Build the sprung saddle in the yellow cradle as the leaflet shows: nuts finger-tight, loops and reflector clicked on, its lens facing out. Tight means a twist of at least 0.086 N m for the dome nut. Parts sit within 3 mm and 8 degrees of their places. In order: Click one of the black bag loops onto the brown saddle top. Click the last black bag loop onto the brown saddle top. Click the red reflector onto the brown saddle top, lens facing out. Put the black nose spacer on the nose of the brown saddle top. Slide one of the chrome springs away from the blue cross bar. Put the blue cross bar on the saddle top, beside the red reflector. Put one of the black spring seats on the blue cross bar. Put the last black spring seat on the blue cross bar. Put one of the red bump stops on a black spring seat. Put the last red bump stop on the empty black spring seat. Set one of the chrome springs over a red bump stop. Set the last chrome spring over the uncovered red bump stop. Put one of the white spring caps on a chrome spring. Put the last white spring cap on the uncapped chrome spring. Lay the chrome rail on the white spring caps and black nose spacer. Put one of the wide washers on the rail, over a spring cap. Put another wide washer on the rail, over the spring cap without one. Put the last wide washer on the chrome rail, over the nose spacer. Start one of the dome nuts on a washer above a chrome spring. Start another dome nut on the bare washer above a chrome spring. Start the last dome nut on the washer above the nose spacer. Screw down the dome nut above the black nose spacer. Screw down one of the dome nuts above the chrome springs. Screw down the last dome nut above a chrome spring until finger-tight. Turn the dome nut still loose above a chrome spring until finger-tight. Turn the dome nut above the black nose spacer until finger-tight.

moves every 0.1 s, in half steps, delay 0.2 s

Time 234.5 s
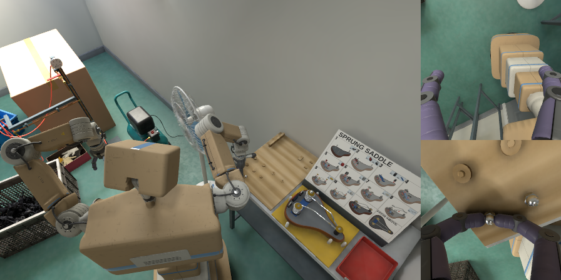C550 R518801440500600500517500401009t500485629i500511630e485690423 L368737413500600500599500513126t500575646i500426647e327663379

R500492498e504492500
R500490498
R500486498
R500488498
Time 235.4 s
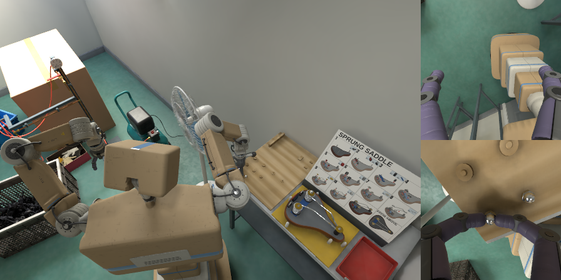C550 R518798440500600500517500401009t500486629i500512630e485688422 L368737413500600500599500513126t500575646i500426647e327663379

R526446470500482500500
R547448449500468500500
R567452429500454502500
R580456416500444502500e555472506
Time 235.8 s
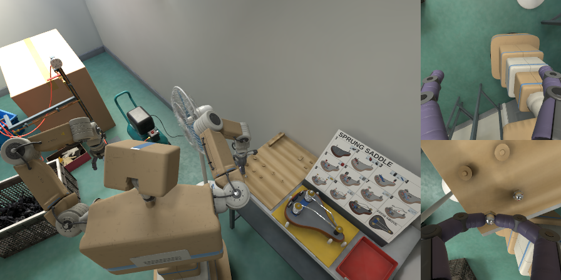C550 R519793439500600500520500402009t500486630i500512630e484683421 L368737413500600500599500513126t500575646i500426647e327663379

R582458412500442500500e566470503
R584458410498440500500e576468501
R582458410498440500500e584470496
R584456410498440500500e589468488
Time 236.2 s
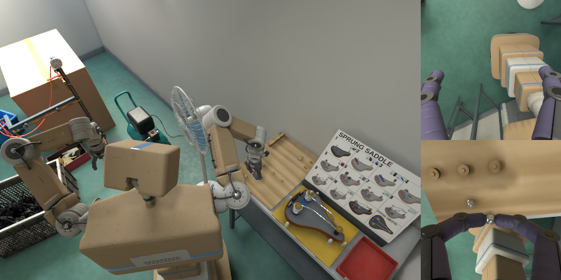C550 R536782421500600501557501418009t500486629i500512630e495676421 L368737413500600500599500513126t500575646i500426647e327663379

R584458410498440498500
R586458408498440498500
R584456408498438500500
R582458410498440500500
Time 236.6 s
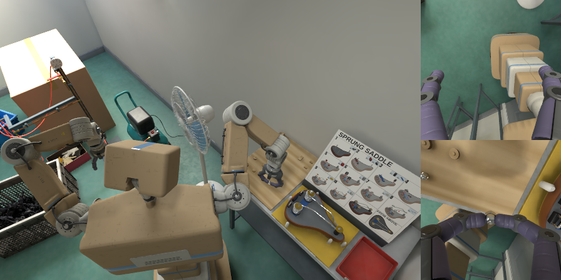C550 R552774405500600501583501445009t500486629i500512630e515669418 L368737413500600500599500513126t500575646i500426647e327663379

R576460416500444500500
R567468427500452500500
R548492443498462498500
R533516460498474498500
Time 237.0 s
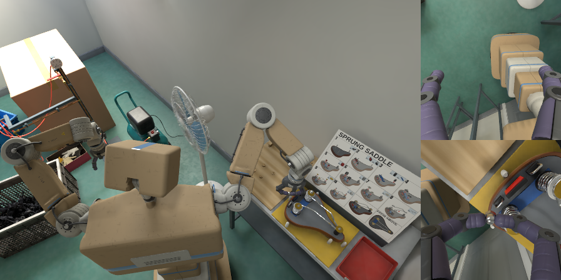C550 R571764384499600501600501490009t500486629i500512630e534664409 L369736413500600500599500513126t500575646i500426647e327663379

R517526479500486498500
R505524492
R498512498
R498502498
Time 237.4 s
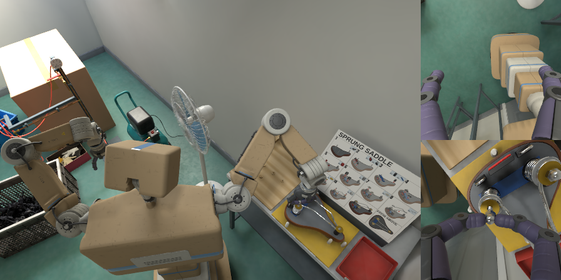C550 R580767375500600500599500511009t500486629i500512630e545667404 L369736413500600500599500513126t500575646i500426647e327663379

Re498494498
hold
hold
hold
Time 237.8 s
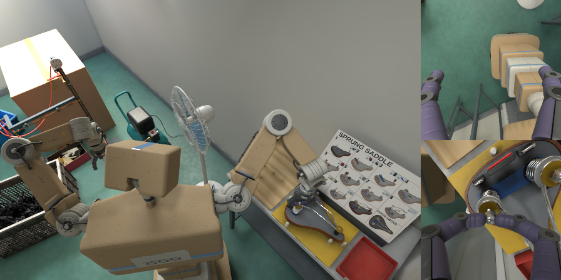C550 R580769375500600500599500511009t500486629i500512630e546668404 L368736413500600500599500513126t500575646i500426647e327663379

hold
R496496498
hold
hold
hold
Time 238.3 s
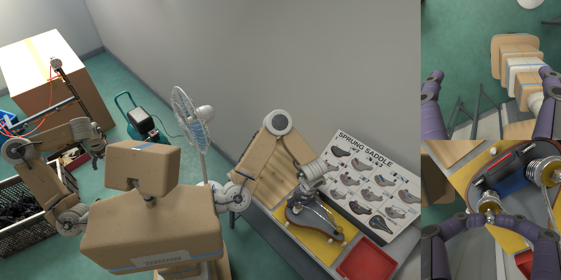C550 R580769375500600500599500511009t500486629i500512630e546667404 L369736413500600500599500513126t500575646i500426647e327663379

R498498496
R498498494
R498500494
R498504496
R498506498
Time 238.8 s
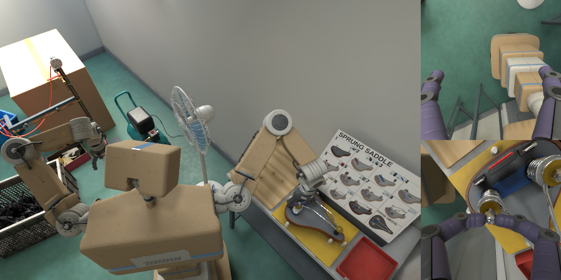C550 R579769374500600500599500511009t500486629i500512630e546667404 L369736413500600500599500513126t500575646i500426647e327663379

R500504498
R500504498
R498504498
R498502498
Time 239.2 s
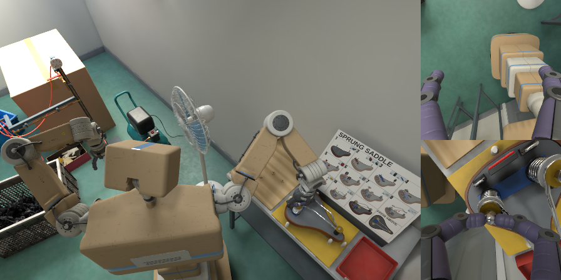C550 R579770374500600500599500511009t500486629i500512630e547668404 L369736413500600500599500513126t500575646i500426647e327663379

hold
hold
R496498498500548500500
R496498496500596500500
R496498496500616500500
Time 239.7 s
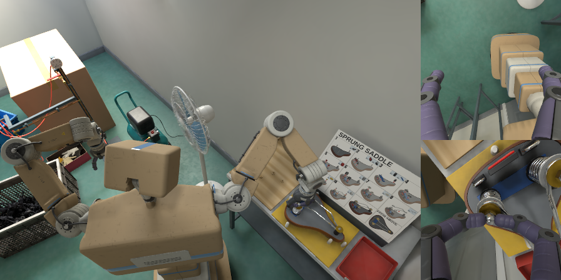C550 R579771374500600500600500508009t500486629i500512630e547669404 L368736413500600500599500513126t500575646i500426647e327663379

R496498498500618500500e497488492
R496498498500616500500
R496498498500618500500
R496498500500618500500
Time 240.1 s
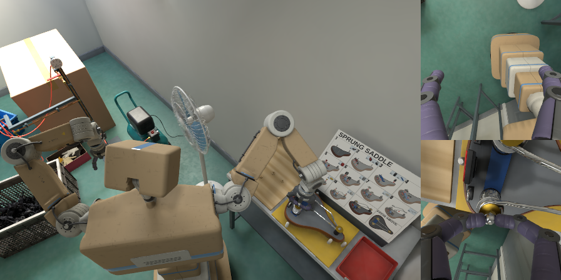C550 R579771374500600500573500431009t500486629i500512630e547667403 L369737413500600500599500513126t500575646i500426647e327663379

R496498500500618500500e497488492
R496498500500618500500
R498498500500620498500
R498498500500618498500
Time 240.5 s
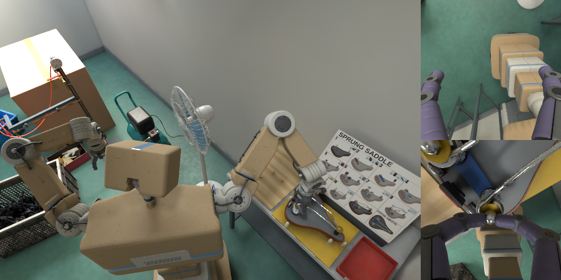C550 R579771374500600500495500400009t500487629i500512630e547665401 L369736413500600500599500513126t500575646i500426647e327663379

R498498500500616500500e499490490
R498498500500616500500
R500498500500618500500
R500498498500618500500
